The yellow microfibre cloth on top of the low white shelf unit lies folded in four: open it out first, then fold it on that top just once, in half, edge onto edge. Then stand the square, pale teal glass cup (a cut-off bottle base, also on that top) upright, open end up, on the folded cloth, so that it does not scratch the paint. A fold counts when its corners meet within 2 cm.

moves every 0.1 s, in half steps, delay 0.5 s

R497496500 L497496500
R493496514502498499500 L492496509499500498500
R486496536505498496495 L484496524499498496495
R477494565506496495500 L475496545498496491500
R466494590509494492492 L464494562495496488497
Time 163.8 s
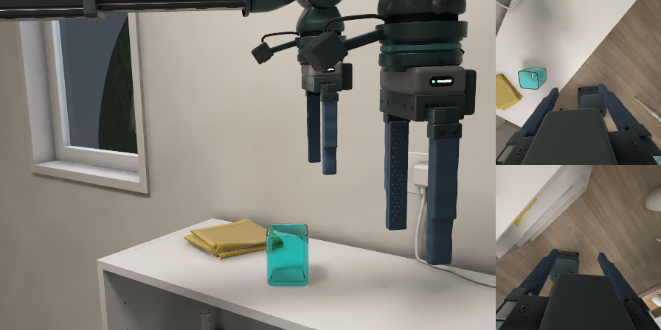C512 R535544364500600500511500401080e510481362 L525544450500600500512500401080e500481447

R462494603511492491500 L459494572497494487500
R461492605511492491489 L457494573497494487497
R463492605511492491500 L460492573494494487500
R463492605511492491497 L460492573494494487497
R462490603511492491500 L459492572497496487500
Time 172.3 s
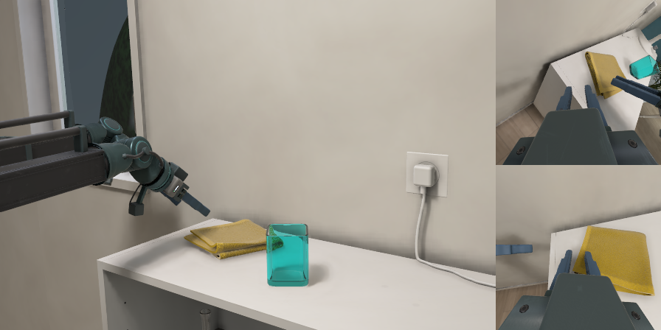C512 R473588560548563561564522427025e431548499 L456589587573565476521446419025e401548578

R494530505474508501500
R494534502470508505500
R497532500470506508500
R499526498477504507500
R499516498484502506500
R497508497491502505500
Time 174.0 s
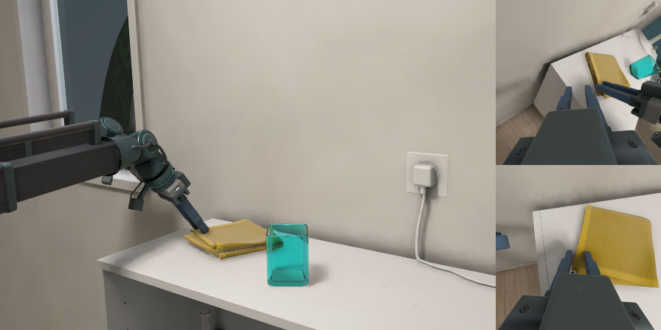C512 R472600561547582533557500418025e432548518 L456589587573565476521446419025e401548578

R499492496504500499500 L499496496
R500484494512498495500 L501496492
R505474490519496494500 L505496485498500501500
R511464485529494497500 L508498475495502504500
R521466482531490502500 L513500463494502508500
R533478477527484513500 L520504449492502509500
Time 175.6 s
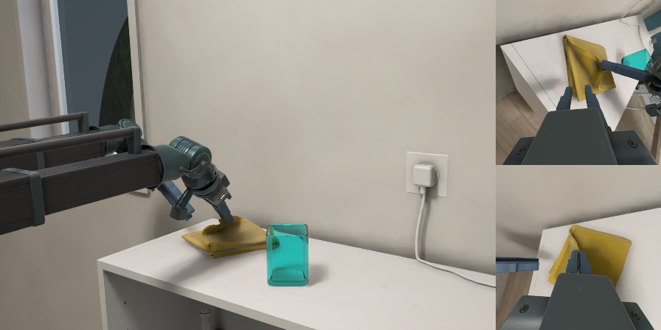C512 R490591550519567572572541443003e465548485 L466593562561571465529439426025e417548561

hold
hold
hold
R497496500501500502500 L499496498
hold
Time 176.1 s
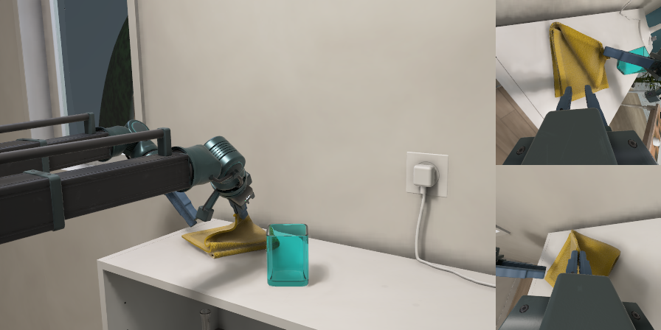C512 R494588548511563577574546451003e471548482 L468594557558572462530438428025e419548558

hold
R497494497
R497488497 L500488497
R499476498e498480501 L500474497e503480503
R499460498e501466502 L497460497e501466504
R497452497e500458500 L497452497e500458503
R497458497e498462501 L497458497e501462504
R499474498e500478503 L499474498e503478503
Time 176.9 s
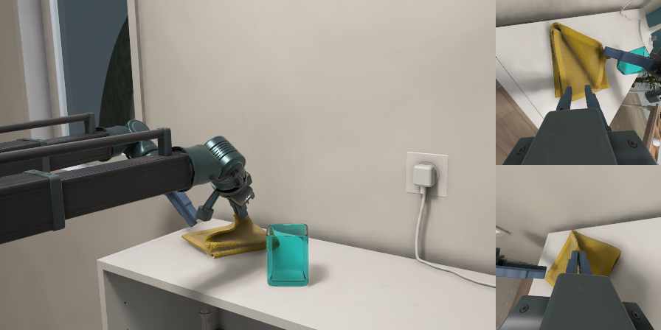C512 R494588548511563577574547451003e471548482 L468594557558572462530438428025e419548558

R499488498
hold
hold
L497494497
hold
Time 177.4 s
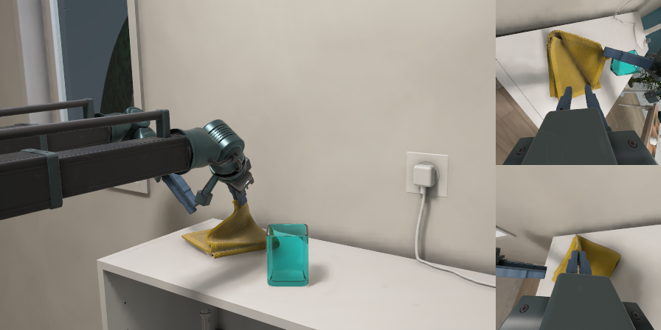C512 R494579548511563577574547451003e471539482 L468585557558572462530438428025e419539558

L497500500503502503500
L496510501509502508500
L494524502516500515500
L491532502521500521500
L493534504524502525500
L493534504523502527500
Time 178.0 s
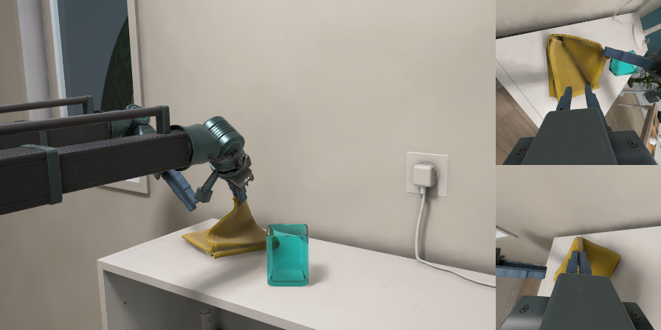C512 R494579548511562577574547452003e471540482 L468585557558573462530438428025e419540559

L495530504523500527500
L496526501522500526500
L497522500521500527500
L499518498519500528500
L499512498518500530500
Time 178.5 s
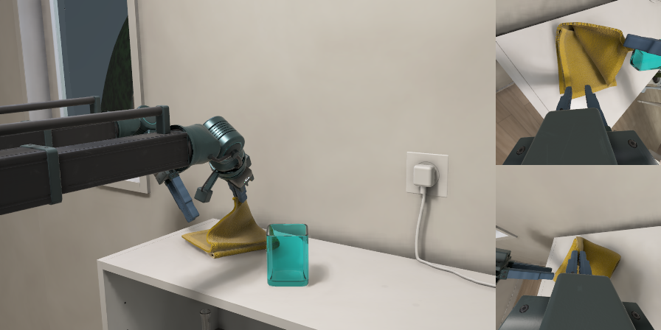C512 R494579548511563577574547451003e471539482 L466595558542588477539459418025e426539552

L497508497513500531500
L497502497509500529500
L499498498507500523500
L499496498505500515500
hold
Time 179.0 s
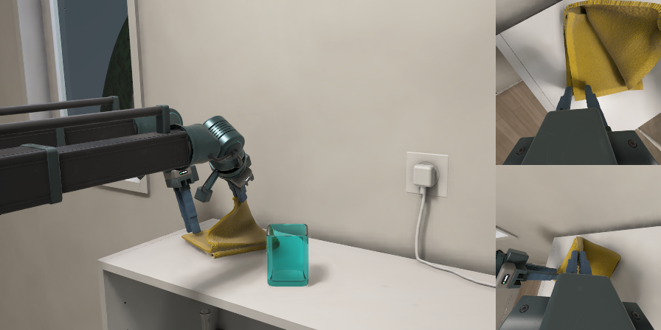C512 R494579548511563577574547451003e471539482 L466601559517598494546487412025e439539543

hold
L499496498500500500475
hold
hold
hold
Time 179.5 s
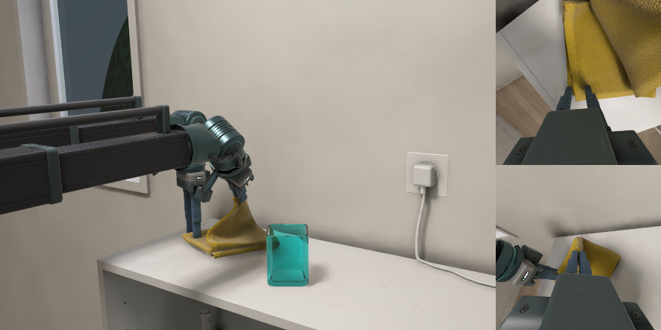C512 R494579548511563577574547451003e471539482 L466602559499600500547500412025e449539540

hold
hold
hold
L497496497500500494500
L499494498502500487500
L499492498503500482500
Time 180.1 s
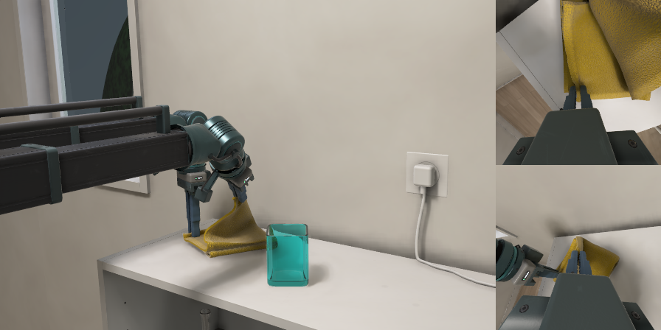C512 R494579548511563577574547451003e471539482 L466602559499600500547500412007e450539540

L500488497505500475500
L500484497505500469500
L499480498505498469500
L502476499505498469500
L502474499505500469500
L500474500506500474500
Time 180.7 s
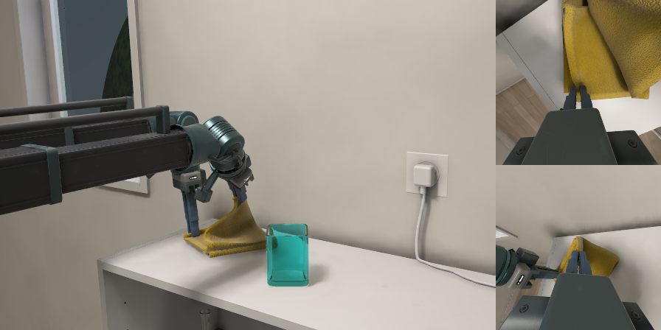C512 R494579549511563577574547452003e471539482 L466602559513599502547495412007e442539539

L499476498504500480500
L499482498502500487500
hold
hold
hold
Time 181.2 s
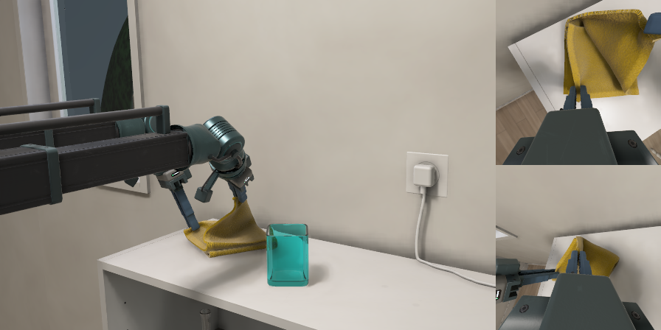C512 R494579548511563577574547452003e471539482 L467597559540592506545486412007e427539535

hold
R498498491498498491500 L497490497505498496500
R497500487494494484500 L496484498509496492500
R497498481495490475500 L496476501517492486500
R500496479494490468500 L495468504521490482500
R503492476494490466500 L495460507523490478500
R508486475496490464500 L495454510525490476500
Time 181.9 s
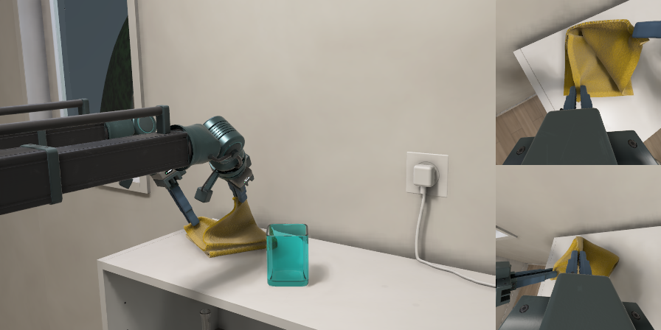C512 R494579548511563577574546452003e470539481 L467596559545589507544485412007e423539534

R512478477500492466500 L496448514526490475500
R516472479504496468500 L497442515526490475500
R519464479507498471500 L496436517526490475500
R521458479513500476500 L497432518526492472500
R528448481520502480500 L498430523526494472500
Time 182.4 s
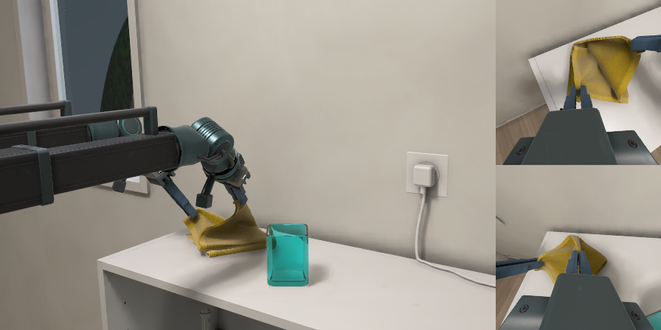C512 R495579543521563575587522457003e465539477 L466589561557578525549492413007e415539524

R538438486527504482500 L499428527523494472500
R544426494531504484500 L501426528521496472500
R545420501535504486500 L503428531519498473500
R543416508535504486500 L509426535519498473500
R543414513534502484500 L513424534518498472500
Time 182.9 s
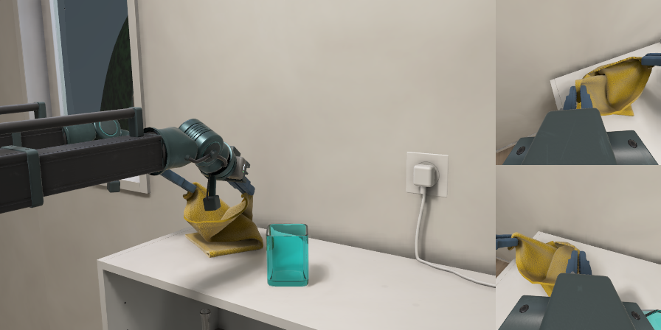C512 R500571538535550579591501460003e462540469 L466574566571554546555499416007e407540516

R540416519534502484500 L517424535519498473500
R538418526532502485500 L521422537519500473500
R542420537531502484500 L529422546519500473500
R549422548530502485500 L538424557519498473500
R546438548524500488500 L538438554516498479500
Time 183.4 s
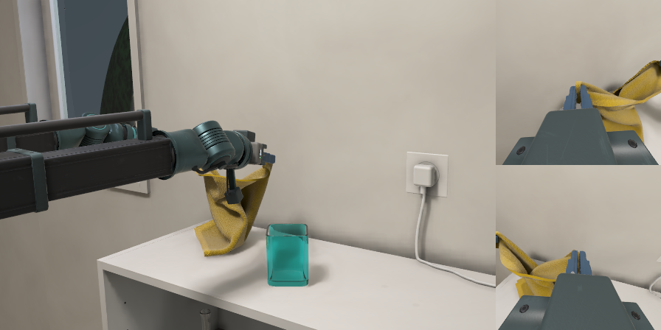C512 R512552538543520588590500457003e469540466 L468556575579525556557500418007e405540520

R535458541516500491500 L531458542511500488500
R518474521 L517474523505500493500
R502486506
hold
hold
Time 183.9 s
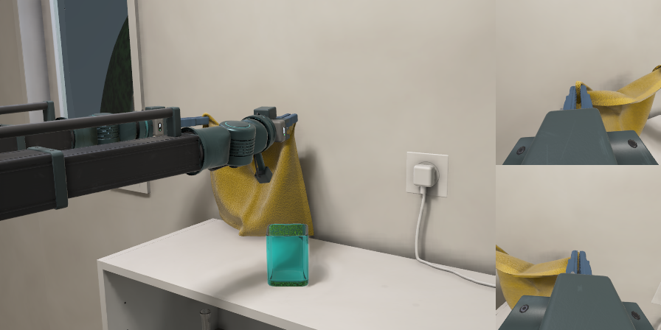C512 R525533548545489589589500455003e481540477 L476538588581496558558500419007e413540532

hold
hold
hold
hold
hold
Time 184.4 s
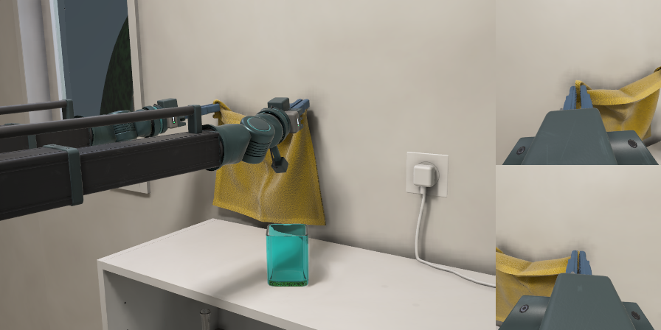C512 R529529553544483588589500455003e484540480 L480534593581490558558500419007e415540536

hold
hold
hold
hold
hold
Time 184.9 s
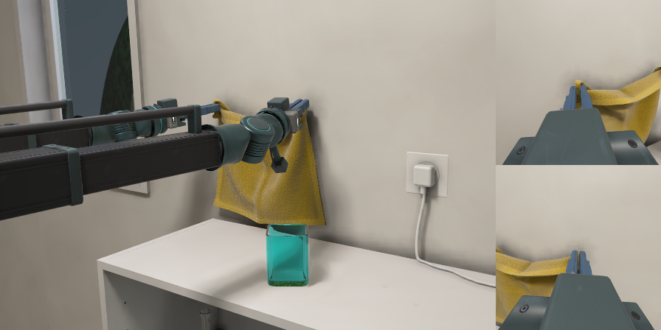C512 R529530553544483588589500455003e484540480 L480534593581490558558500419007e415540536

hold
hold
hold
hold
R497496497 L497496497
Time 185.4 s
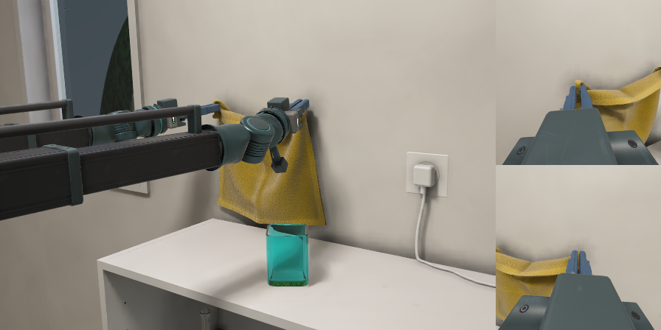C512 R529530553544483588589500455003e484540480 L480534593581490558558500419007e415540536

R495512494493500504500 L495512494495500507500
R494530490485500507500 L492530491490500513500
R487548482478500511500 L486548483486500520500
R481564474472500513500 L481562474482500526500
R474572464468502515500 L471570467479498528500
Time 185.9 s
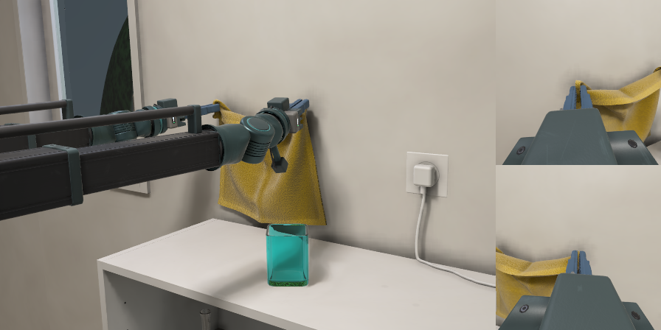C512 R529530553544483588589500455003e484540480 L480534593581490558558500419007e415540536

R469576455466502516500 L464572457478496529500
R462576443465504517500 L456572446478496529500
R454576434465506517500 L450570438478494529500
R448574426466506516500 L443568433477492528500
R446574425467508517500 L439568429478492527500
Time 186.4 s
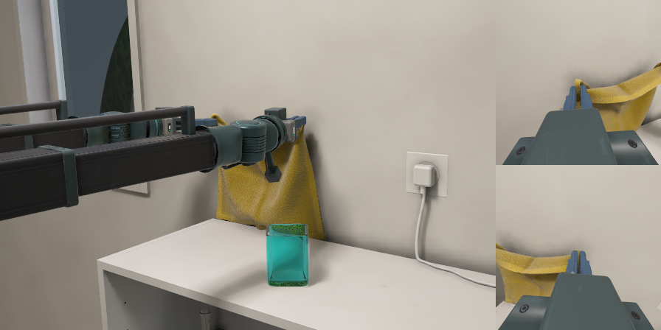C512 R526542549545504589589500455003e479540475 L477546589581510558558500419007e412540531

R446572425466508519500 L440566427478492527500
R445570426466508519500 L442564429477490528500
R449568428467506520500 L444562432475490526500
R451564431467506520500 L446558433475490526500
R454560434467508520500 L448556436475490526500
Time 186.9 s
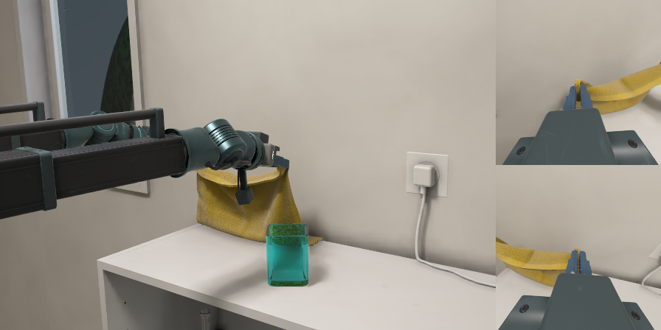C512 R514563533545537581587500452003e467539463 L464566574571542557563500422008e404539516

R453556435467508520500 L450552438472490526500
R453552435467508520500 L450548438474490525500
R453548435469508522500 L450542438474490525500
R454542437469506522500 L452538438473492523500
R454536440469506522500 L452534438473492523500
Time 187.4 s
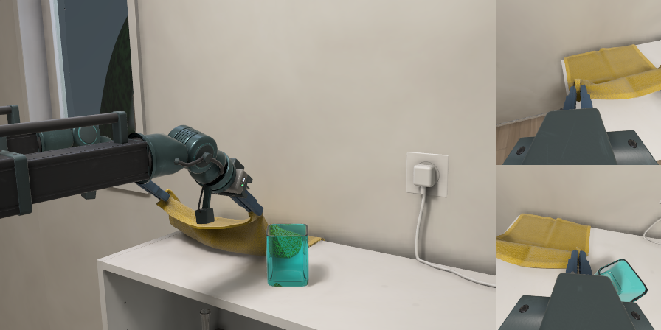C512 R500582514540567562584500446003e457539457 L448583555552569550569500428008e401539503

R459528449474506519500 L460526447476492521500
R469518461480504514500 L471516459482494516500
R480508477488502508500 L482508476489496509500
R492502491495502504500
hold
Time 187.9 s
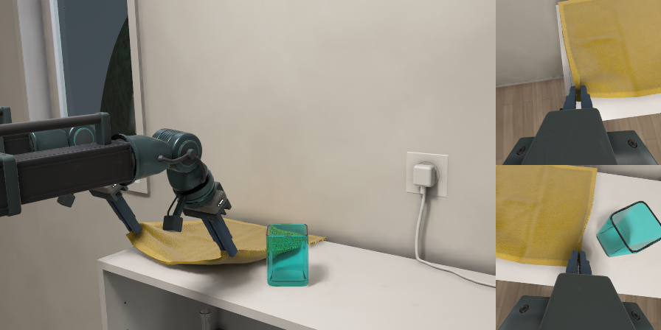C512 R487595497528589537580500440003e453539456 L435596539530589534576500435008e401539498

L499496498
hold
hold
R497496497500500500527 L499496498500500500522
hold
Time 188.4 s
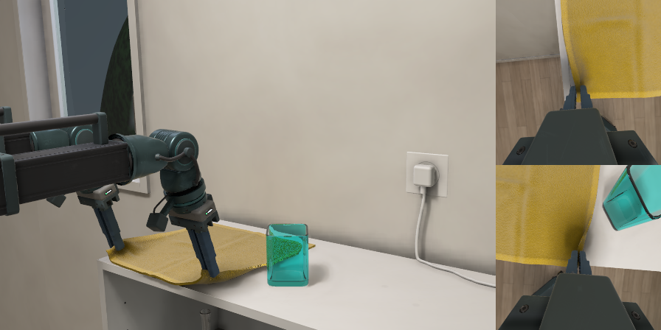C512 R482599490520595524578500438003e453539457 L429599532519595524579500438008e402539498

hold
R499496498
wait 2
R497496497502500499500 L497496497502502499500
R496492495506506498500 L496492495507508496500
R495488494513512497500 L495488494512512495500
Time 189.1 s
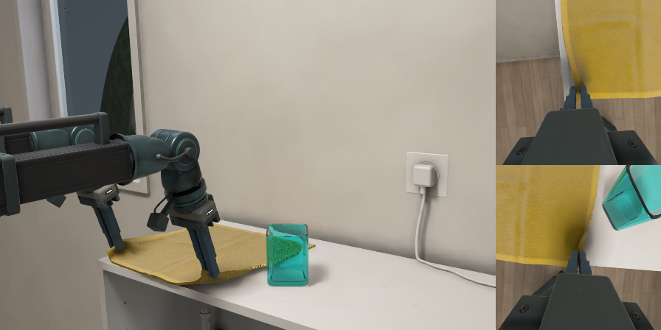C512 R482599490519595524578500438015e453539457 L429599532519595524578500438013e402539498

R493482492520518496500 L493482492519518494500
R496478493523524496500 L495480494523524496500
R496480495523528499500 L498480494523528499500
R500482500521530503500 L500482500521530503500
R505486506518530506500 L504486505518530506500
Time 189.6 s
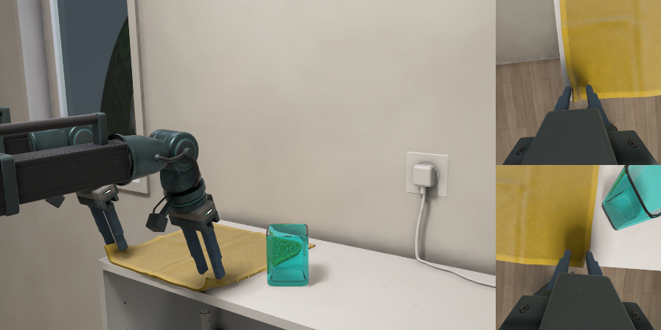C512 R481599490521594526576501435030e451539454 L429599532521594527576501435030e399539495

R511488509516530507497 L506488510516530507500
R513490512516530510500 L511490516518530508500
R516490518518530511500 L514490520518530511497
R518490521516530513500 L517490523516530513500
R521492521513530512500 L515492524513530512500
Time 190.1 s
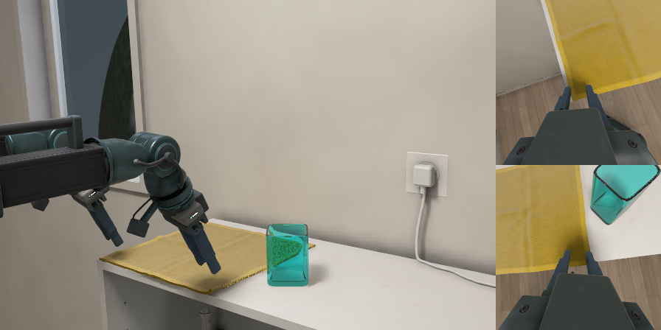C512 R481594489530588538558515420030e445539448 L429594532530588538558515420030e394539489

R521492521513530512500 L516494525513530512500
R518494521515530514500 L518494524513530512500
R517496523513530515500 L517494523515530514500
R517496523513530515500 L517496523513530515500
R517498523512530514500 L518498521513530515500
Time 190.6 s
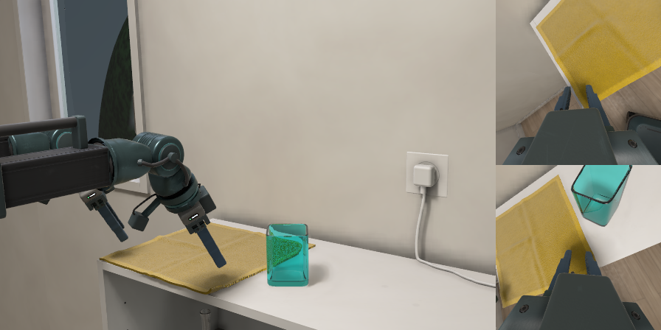C512 R486593494533585542531532411027e449539451 L433593537533585542531532410030e396539493

R517498523510530515500 L520498523510530515500
R518498524511530516500 L518498524510530515500
R519498526510530518500 L519498526511530516500
R521502524509530516500 L519500526510530518500
R521502527509530516500 L521502527509530516500
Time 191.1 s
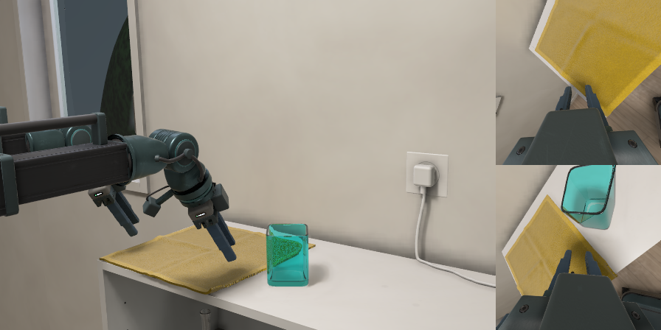C512 R491592501534584543500545411027e454539457 L438592544534584542499545411027e402539499

R521502527507530518500 L521502527506530516500
R519502526506528516500 L521502524506528516500
R515500521506522513500 L517500520506522513500
R509500513505514509500 L510500512504516507500
R504498505501508504500 L504498505501508504500
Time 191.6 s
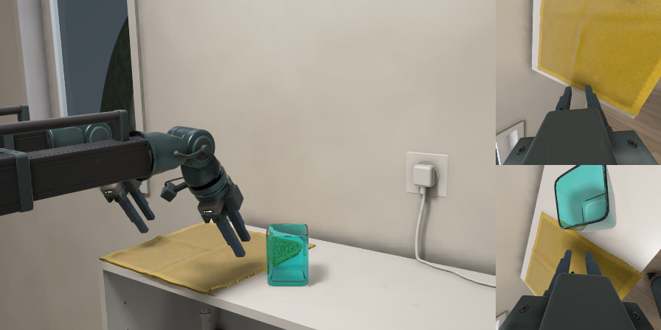C512 R497593508533585540467550420027e461539466 L444593552532585541467550420027e409539508

hold
hold
L497496497
hold
hold
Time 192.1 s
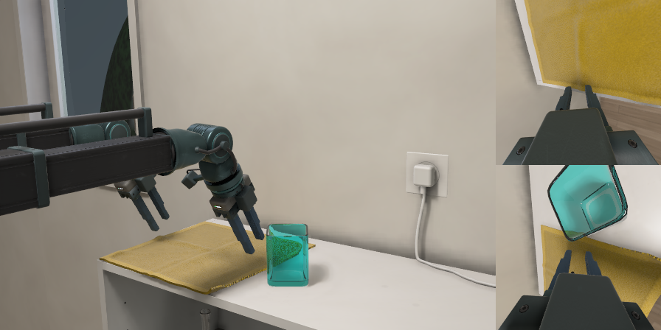C512 R502595514530587538446549431027e466539472 L449595558530587538446548431027e414539515

R500496497
hold
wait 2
R497498497 L499498498
R497506497e500510500 L499506498e498510501
R499512498e500516500 L499512498e498516501
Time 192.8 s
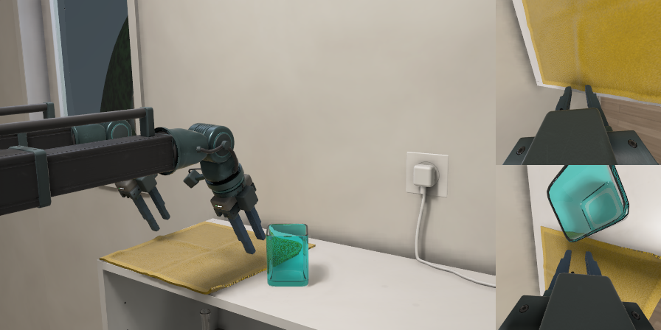C512 R502594514530588538445548431027e466539473 L449595558530588538445548431027e414539514

R499510498e501516502 L497510497e497516500
hold
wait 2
L499496498
hold
R503502497497500503500 L500502500497500503500
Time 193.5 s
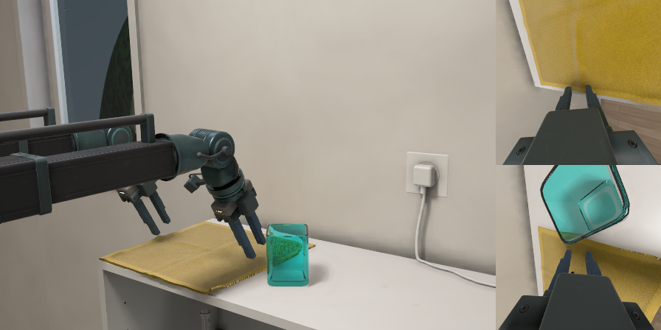C512 R502597514530588538446548432027e466542472 L449597558530588538445548431027e414542514

R510512497488500510500 L504512502489500509500
R513520500480500514500 L505518503480500514500
R508520501477500517500 L503520503477500517500
R500516497477500517500 L500516500477500517500
R499512496477500517500 L499512498477500517500
R493508492479500515500 L493508492480500517500
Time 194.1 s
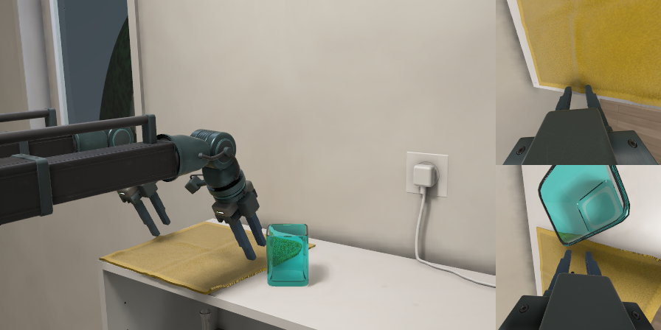C512 R503599514527590534444544430027e469542474 L449599558527590534444544430027e416542517

R486504480483500514500 L486504480483500514500
R478504471486500512500 L478504471485500510500
R476504468488500510500 L474504467487500509500
R476504468487500509500 L474502467488500510500
R477502467487500509500 L477502467486500512500
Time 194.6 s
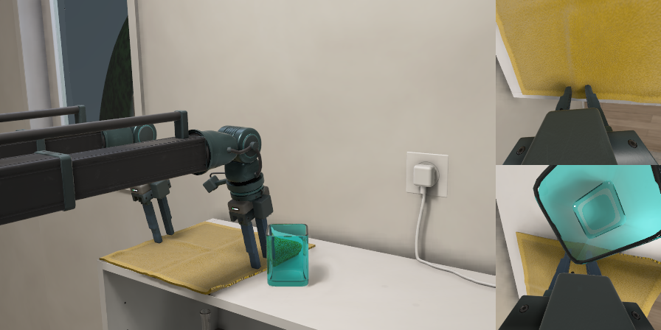C512 R504604514513598515439520423027e479542486 L449604558512598515439520423026e426542529

R481500474489500509500 L482500473489500509500
R490500485 L489500484
hold
hold
R497498497500500500497
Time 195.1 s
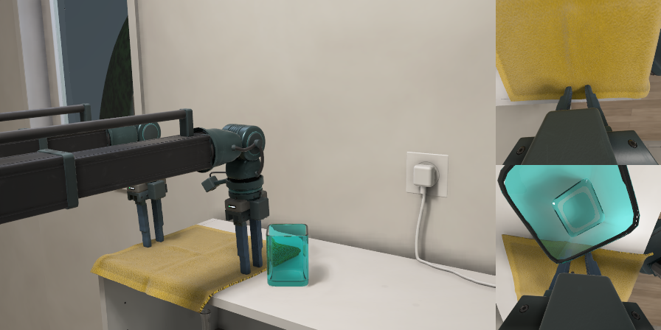C512 R498605506503600502438503422026e480542487 L443605551502600502438503422026e427542530

hold
R497498497500498500490
R497498497500498500490
R499498498500500500490
hold
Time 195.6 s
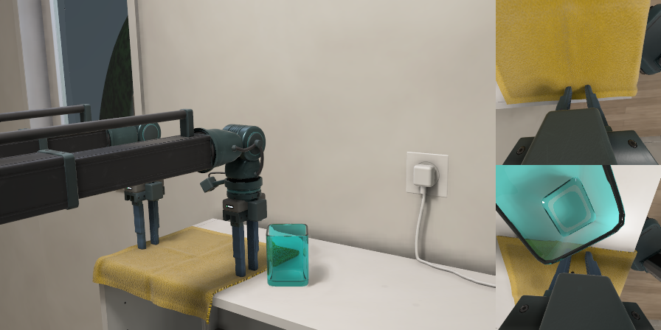C512 R497605505500600500438500422027e480542487 L442605549500600500438500422026e427542530

R499498498501500502509
hold
R502498499500500500500
hold
hold
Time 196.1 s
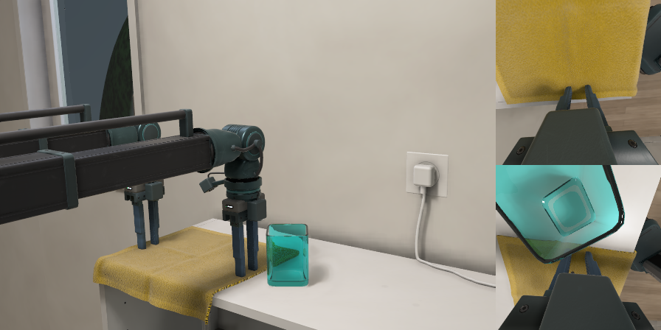C512 R497605505501600500438500422018e480542487 L442605549500600500438500422026e427542530

R500498500
hold
hold
hold
hold
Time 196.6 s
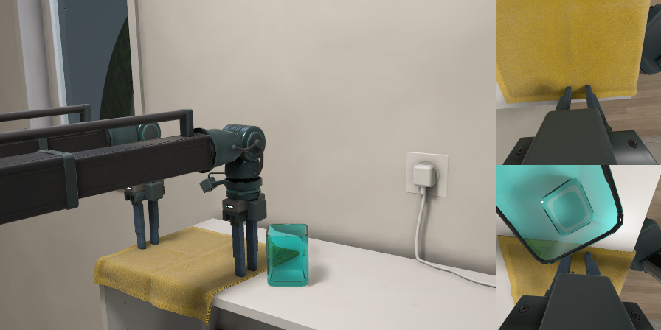C512 R497605505500600500438500422025e480542487 L442605549500600500438500422026e427542530

hold
hold
hold
hold
hold
